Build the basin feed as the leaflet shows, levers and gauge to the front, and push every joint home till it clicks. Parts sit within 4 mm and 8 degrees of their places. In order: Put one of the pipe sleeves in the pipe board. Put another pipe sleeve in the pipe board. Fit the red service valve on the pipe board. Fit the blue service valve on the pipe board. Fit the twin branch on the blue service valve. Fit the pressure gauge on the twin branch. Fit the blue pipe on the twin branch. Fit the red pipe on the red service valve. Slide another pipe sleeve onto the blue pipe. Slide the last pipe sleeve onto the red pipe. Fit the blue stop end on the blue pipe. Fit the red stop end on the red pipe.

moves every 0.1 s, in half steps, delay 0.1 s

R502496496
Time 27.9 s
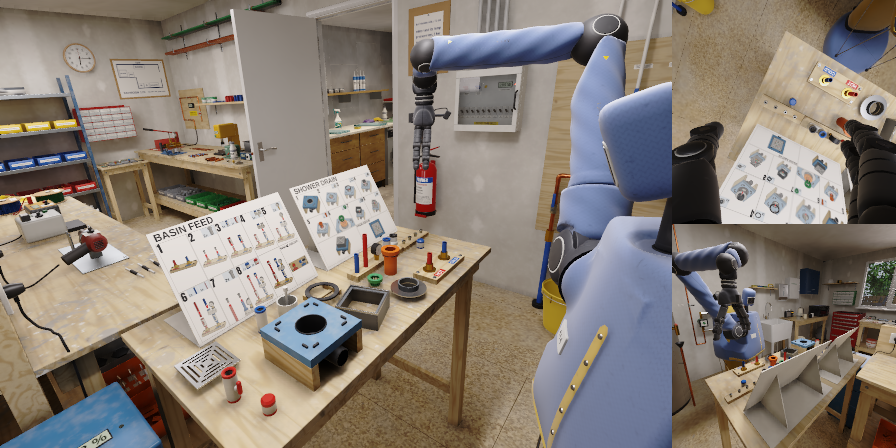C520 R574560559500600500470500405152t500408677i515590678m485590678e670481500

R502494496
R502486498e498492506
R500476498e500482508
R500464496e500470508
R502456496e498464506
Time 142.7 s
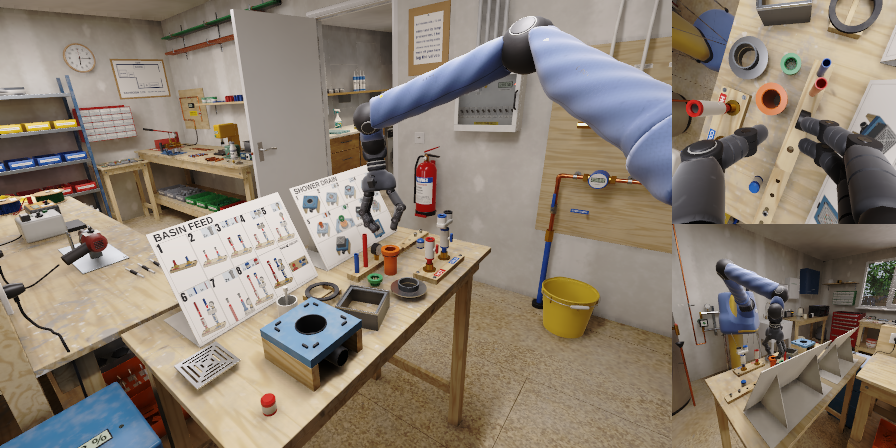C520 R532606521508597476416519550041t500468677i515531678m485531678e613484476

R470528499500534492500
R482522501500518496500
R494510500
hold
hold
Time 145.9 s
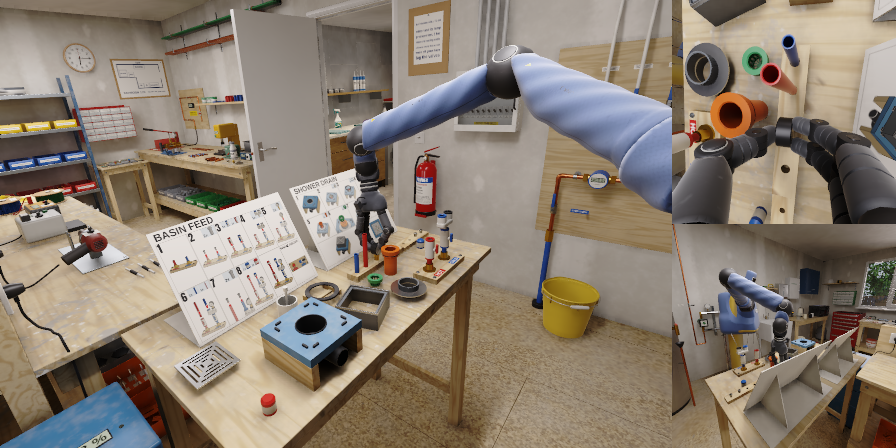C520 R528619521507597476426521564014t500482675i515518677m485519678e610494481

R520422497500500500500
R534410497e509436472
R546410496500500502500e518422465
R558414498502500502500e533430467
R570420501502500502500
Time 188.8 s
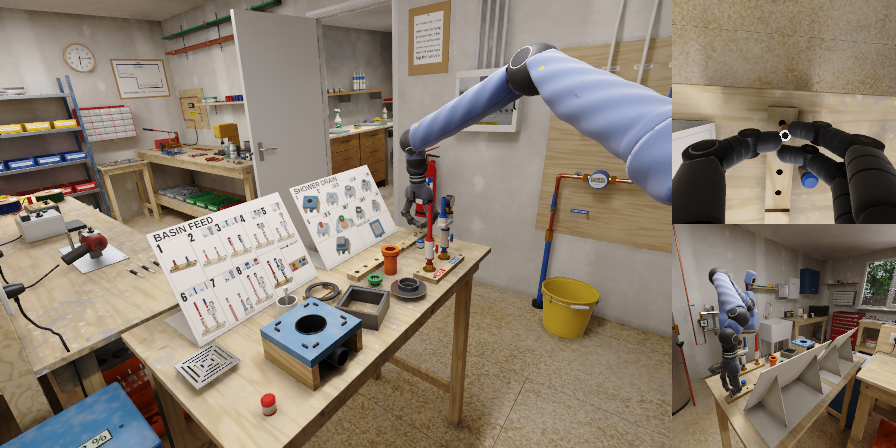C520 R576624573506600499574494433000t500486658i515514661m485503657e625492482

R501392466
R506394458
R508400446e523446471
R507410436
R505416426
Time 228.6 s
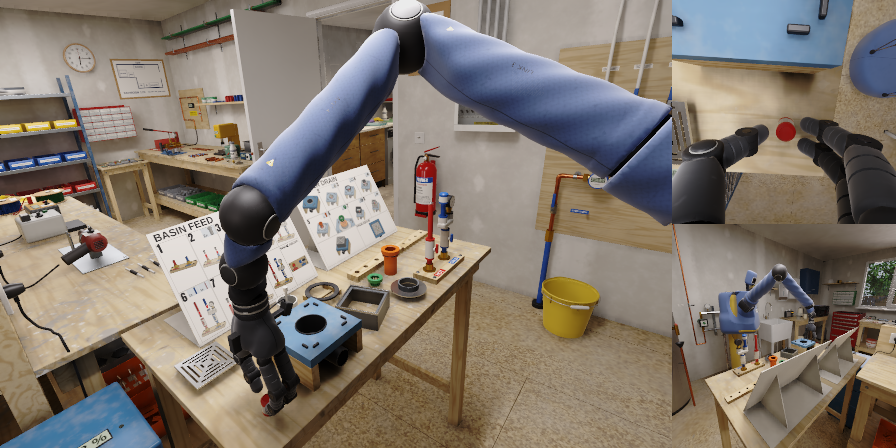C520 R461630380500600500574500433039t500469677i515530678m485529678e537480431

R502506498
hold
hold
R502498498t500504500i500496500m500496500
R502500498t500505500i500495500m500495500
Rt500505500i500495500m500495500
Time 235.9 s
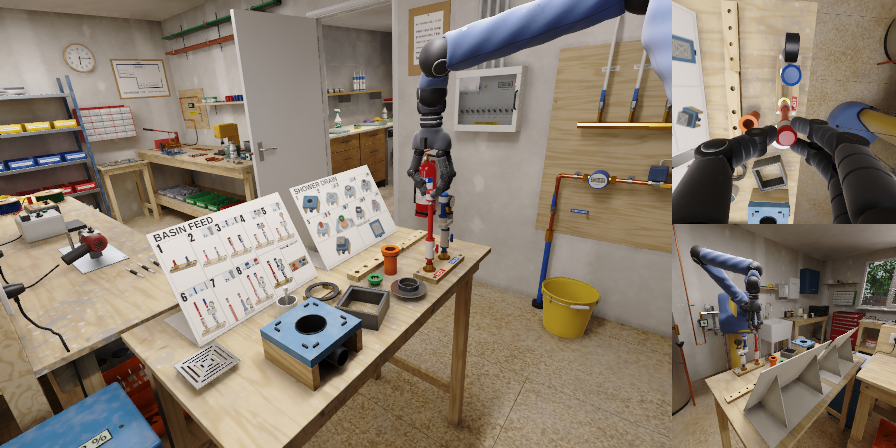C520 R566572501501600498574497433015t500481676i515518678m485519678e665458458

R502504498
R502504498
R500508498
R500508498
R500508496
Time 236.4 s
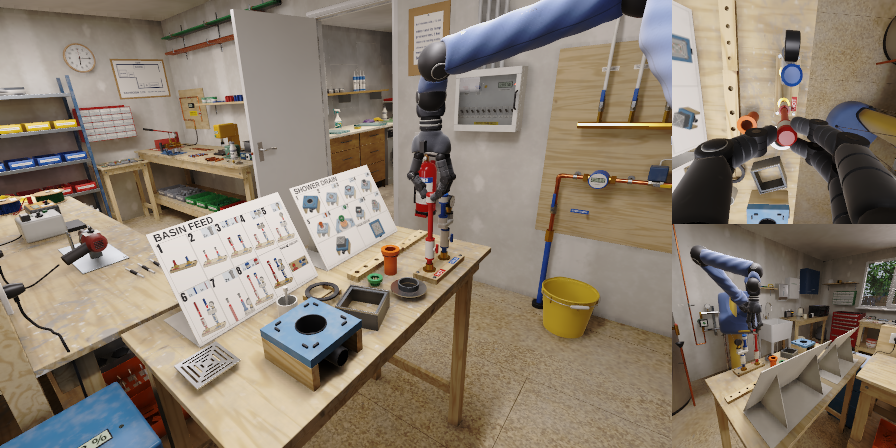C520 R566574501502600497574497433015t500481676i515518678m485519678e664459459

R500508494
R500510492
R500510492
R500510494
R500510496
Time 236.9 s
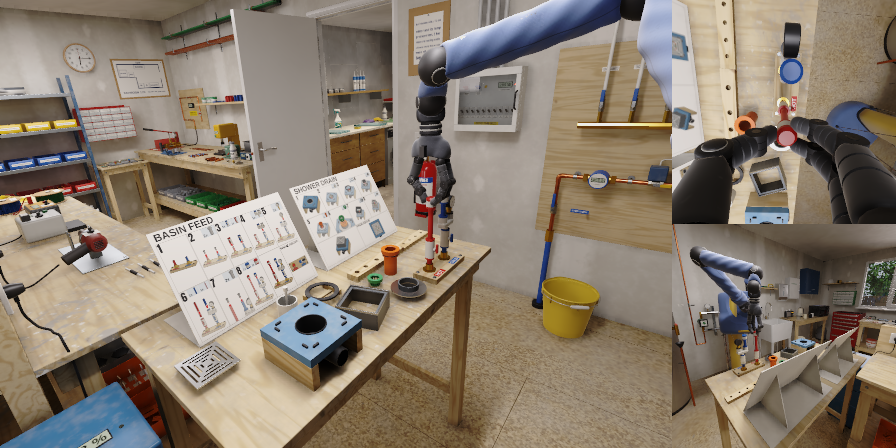C520 R566577500502600497574497433014t500481676i515517677m485519678e664461460

R502508496
R502510496
R502512498
R500514500
R500514500
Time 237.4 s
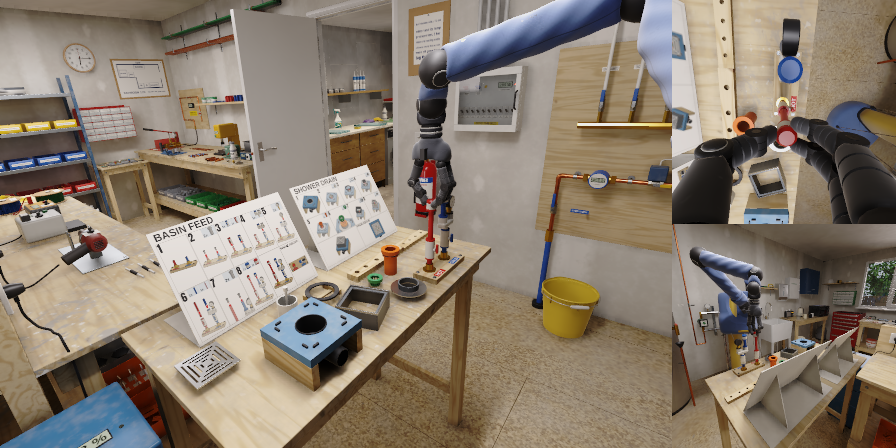C520 R566579499501600497574497433014t500481676i515517677m485519678e664462461

R500514498
R500516498
R500520500
R500498500
hold
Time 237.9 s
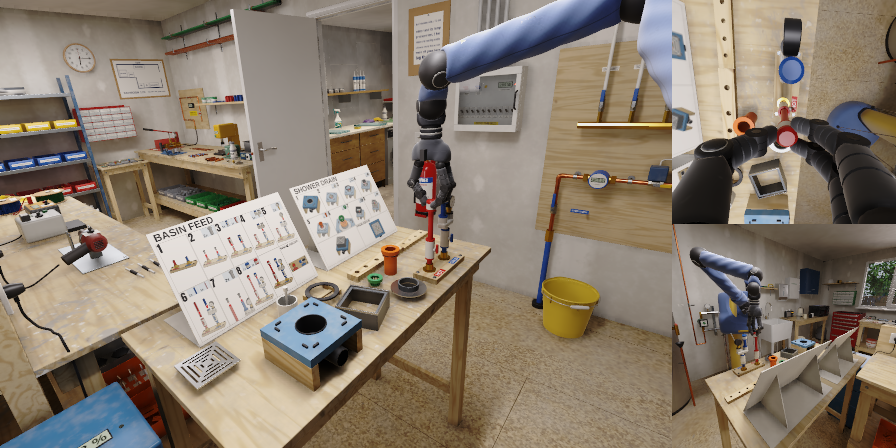C520 R566579500501600497574497433014t500481676i515518677m485519678e664462461

hold
hold
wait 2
R500498496t500518493i500486495m500485495
Rt500503499i500498499m500497499
Rt500499500i500501500m500501500
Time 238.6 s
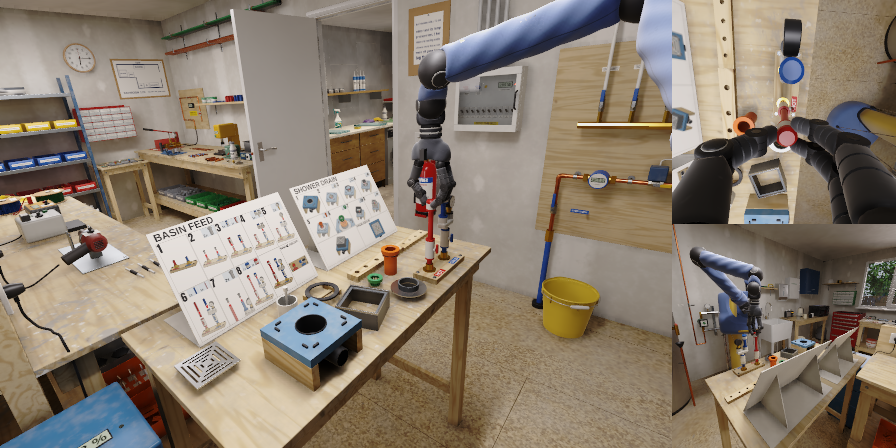C520 R566579500501600497574497433016t500480676i515519677m485520678e664461460

Rt500498500i500502500m500502500
Rt500497500i500503500m500503500
R500494498t500494500i500506500m500506500
R500480498t500489500i500511500m500510500
R502460500t500491500
R508436504t500495500i500506500m500505500
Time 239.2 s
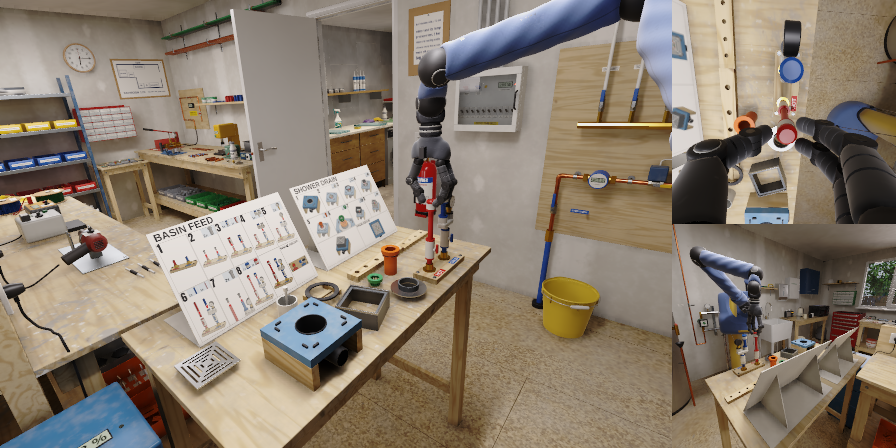C520 R566575500501600497574497433036t500470676i515529678m485529678e664460459

R516420509m500501500
R531418521
R547424532
R559442535
R561460531
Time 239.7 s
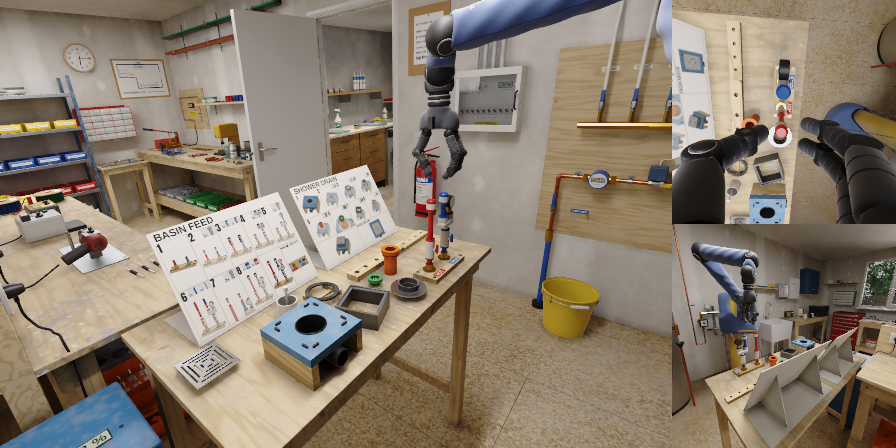C520 R576556506501600497574497433039t500468676i515531678m485530678e669450449

R549476524
R533486513
R516494505
R504496500
hold
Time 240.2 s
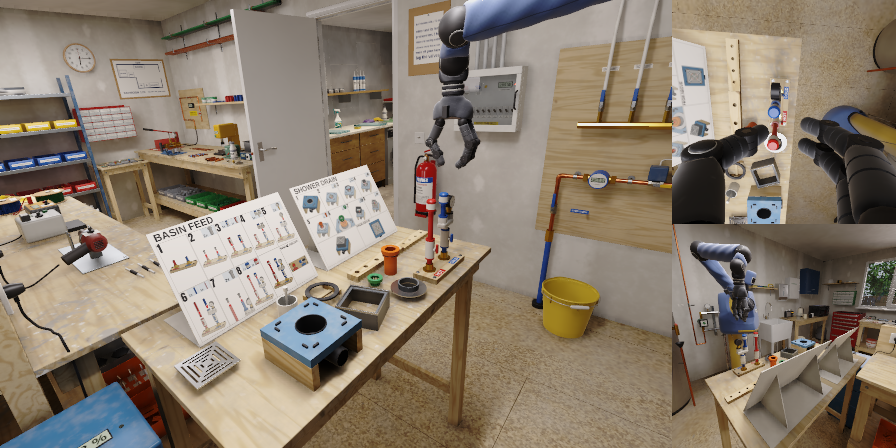C520 R583553510501600497574497433039t500468676i515531678m485530678e672448446

hold
hold
hold
hold
hold
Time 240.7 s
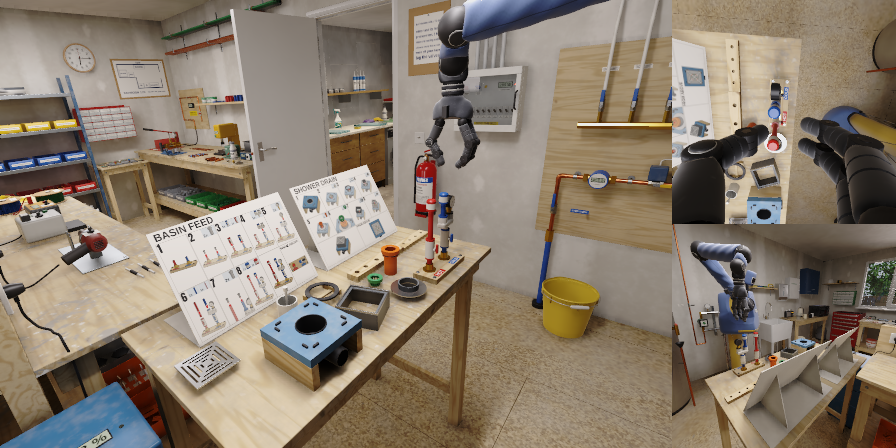C520 R583553510501600497574497433039t500468676i515531678m485530678e672448446

hold
hold
hold
hold
hold
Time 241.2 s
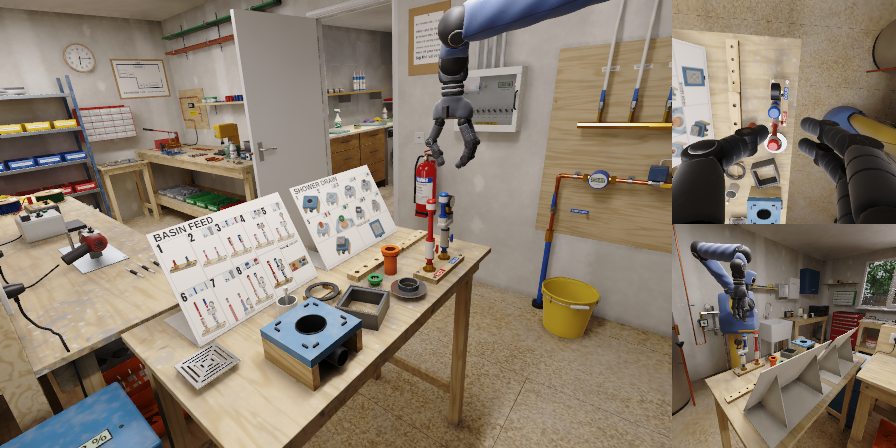C520 R583553510501600497574497433039t500468676i515531678m485530678e672448446

done
